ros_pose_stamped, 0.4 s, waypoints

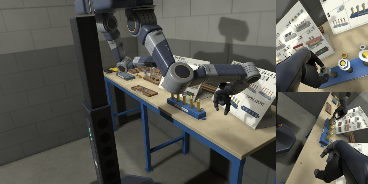R 376 -406 143, 0 0 -100, 14 99 0, 23, tips 16 20 124, 15 73 125, 7 43 74, -10 41 66, -22 39 60. L 439 -9 124, 0 0 -100, -99 -17 0, 11, tips 15 -28 124, 15 -65 126, 7 -44 74, -10 -40 66, -21 -39 59. Base. Camera -357 -979 595, 43 83 -35, 87 -48 -8
right_pose: {position: {x: 0.3759, y: -0.4058, z: 0.1432}, orientation: {x: 0.069, y: 0.998, z: -0.002, w: 0.001}}
right_gripper: {position: 0.0233}
right_thumb: {thumb_x: 0.0155, thumb_y: 0.0199, thumb_z: 0.1241}
right_index: {index_x: 0.0152, index_y: 0.0730, index_z: 0.1253}
right_middle: {middle_x: 0.0066, middle_y: 0.0434, middle_z: 0.0737}
right_ring: {ring_x: -0.0101, ring_y: 0.0406, ring_z: 0.0660}
right_little: {little_x: -0.0215, little_y: 0.0389, little_z: 0.0596}
left_pose: {position: {x: 0.4394, y: -0.0089, z: 0.1235}, orientation: {x: -0.765, y: 0.644, z: 0.000, w: 0.002}}
left_gripper: {position: 0.0114}
left_thumb: {thumb_x: 0.0155, thumb_y: -0.0281, thumb_z: 0.1242}
left_index: {index_x: 0.0149, index_y: -0.0650, index_z: 0.1255}
left_middle: {middle_x: 0.0067, middle_y: -0.0440, middle_z: 0.0738}
left_ring: {ring_x: -0.0099, ring_y: -0.0399, ring_z: 0.0661}
left_little: {little_x: -0.0213, little_y: -0.0392, little_z: 0.0594}
base: {forward: 0.0000, left: 0.0000, turn_left: 0.000}

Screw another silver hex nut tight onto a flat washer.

right_pose: {position: {x: 0.3759, y: -0.4057, z: 0.1432}, orientation: {x: 0.069, y: 0.998, z: -0.003, w: 0.001}}
right_gripper: {position: 0.0231}
right_thumb: {thumb_x: 0.0156, thumb_y: 0.0199, thumb_z: 0.1241}
right_index: {index_x: 0.0154, index_y: 0.0729, index_z: 0.1253}
right_middle: {middle_x: 0.0066, middle_y: 0.0435, middle_z: 0.0739}
right_ring: {ring_x: -0.0101, ring_y: 0.0407, ring_z: 0.0659}
right_little: {little_x: -0.0213, little_y: 0.0389, little_z: 0.0597}
left_pose: {position: {x: 0.4390, y: -0.0088, z: 0.1227}, orientation: {x: -0.702, y: 0.713, z: 0.001, w: 0.003}}
left_gripper: {position: 0.0000}
left_thumb: {thumb_x: 0.0165, thumb_y: -0.0403, thumb_z: 0.1209}
left_index: {index_x: 0.0173, index_y: -0.0528, index_z: 0.1223}
left_middle: {middle_x: 0.0068, middle_y: -0.0441, middle_z: 0.0685}
left_ring: {ring_x: -0.0098, ring_y: -0.0399, ring_z: 0.0608}
left_little: {little_x: -0.0203, little_y: -0.0393, little_z: 0.0560}
base: {forward: -0.0001, left: 0.0001, turn_left: 0.000}
